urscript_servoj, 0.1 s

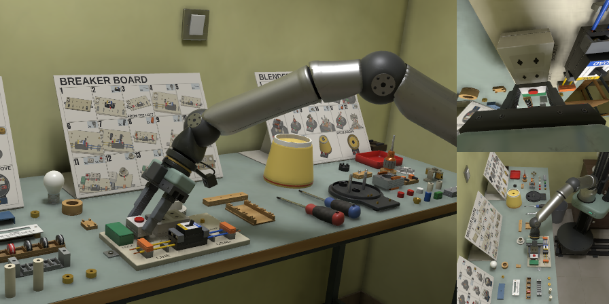R joints -2 58 -10 61 49 43 107, 813 49 42, 44 38 -81, -65 76 0, 51. Torso joints 446. Camera 601 1122 500, 5 -96 -27, -99 -7 9
servoj([-0.0324, 1.0203, -0.1703, 1.0635, 0.8500, 0.7523, 1.8642])
rq_move(137)
set_torso([0.446])

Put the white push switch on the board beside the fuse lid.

servoj([-0.0319, 1.0216, -0.1694, 1.0639, 0.8506, 0.7510, 1.8626])
rq_move(159)
